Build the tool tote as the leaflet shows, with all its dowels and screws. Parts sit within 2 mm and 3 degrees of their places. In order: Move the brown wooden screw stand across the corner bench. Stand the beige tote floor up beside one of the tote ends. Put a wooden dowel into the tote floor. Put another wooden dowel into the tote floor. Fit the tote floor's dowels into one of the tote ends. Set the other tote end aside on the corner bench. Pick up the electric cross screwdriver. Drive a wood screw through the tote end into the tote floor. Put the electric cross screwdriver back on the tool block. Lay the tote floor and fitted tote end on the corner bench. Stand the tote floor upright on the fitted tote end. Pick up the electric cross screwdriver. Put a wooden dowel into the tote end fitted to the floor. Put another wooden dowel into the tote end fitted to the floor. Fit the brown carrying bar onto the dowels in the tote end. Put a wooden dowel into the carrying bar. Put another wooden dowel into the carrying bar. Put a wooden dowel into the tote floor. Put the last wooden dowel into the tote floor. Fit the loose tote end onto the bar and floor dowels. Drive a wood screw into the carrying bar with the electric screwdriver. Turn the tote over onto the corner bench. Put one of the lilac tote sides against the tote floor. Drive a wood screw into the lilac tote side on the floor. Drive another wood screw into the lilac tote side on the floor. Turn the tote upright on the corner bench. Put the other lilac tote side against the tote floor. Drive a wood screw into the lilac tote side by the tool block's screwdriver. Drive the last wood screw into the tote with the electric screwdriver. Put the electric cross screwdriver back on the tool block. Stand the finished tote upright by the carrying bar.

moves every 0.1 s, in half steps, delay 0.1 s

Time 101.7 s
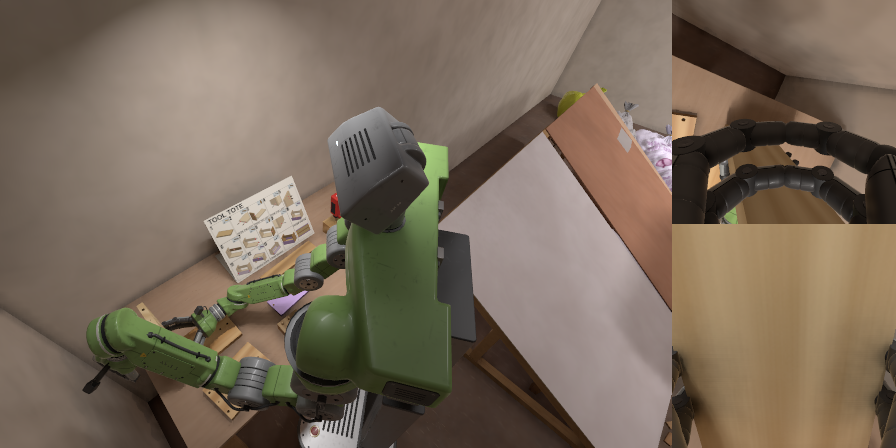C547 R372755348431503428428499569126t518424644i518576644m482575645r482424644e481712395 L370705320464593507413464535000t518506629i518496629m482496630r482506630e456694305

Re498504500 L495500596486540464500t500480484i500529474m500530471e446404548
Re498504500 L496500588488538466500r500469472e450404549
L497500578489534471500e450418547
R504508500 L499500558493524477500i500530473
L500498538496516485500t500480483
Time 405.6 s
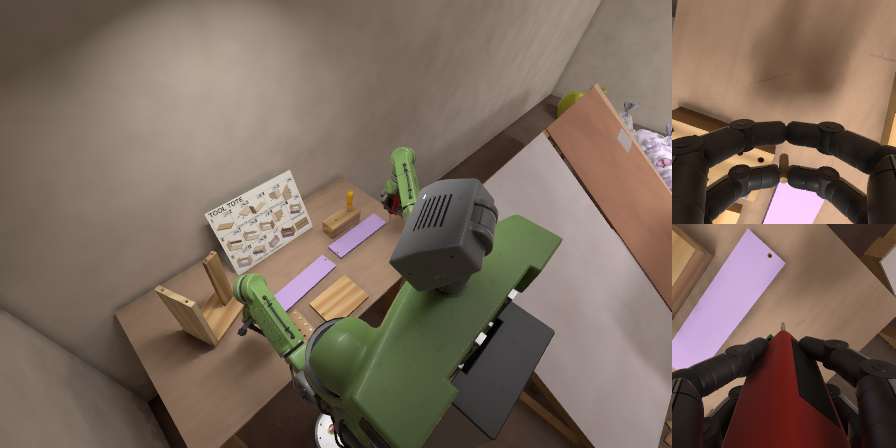C547 R563729494502600503600498494021t519482645i518519646m482516645r482484645e570683416 L441756367500600500409500542000t519507630i518495630m482491631r482510630e493711312

R500480496i509451466m507452460r508548462e500482502 L498482498e498486502
R500464496i509451466m507452460r508548462e500468502 L500468496e500472500
R500448498i509451466m507452460r508548461e500456504 L500454496e500460500
R500444496i509451466m507452460r508548461e500452504 L500450496e498454502
R500446496i509451465m507452460r508548461e500450502 L500450498e498452502
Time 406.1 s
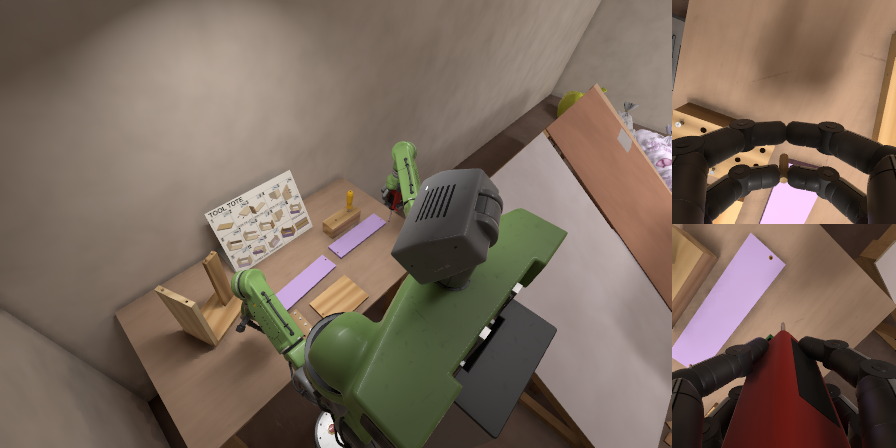C547 R563721494502600504600498494021t519482645i518519646m482516645r482484645e569678416 L441749367499600500409500542000t519507630i518495630m482491631r482510630e493706312

R500450496i509451466m507452460r508548462e500452502 L500452496e500454500
R500450498i509451466m507452460r508548461e500454502 L500454496e500454500
R500452496i509451466m507452460r508548461e500454502 L500454496e500456500
R500450496i509451465m507452460r508548461e500454502 L500454498e498456502
R500454496i509451465m507452460r508548461e500456502 L500456498e498458502
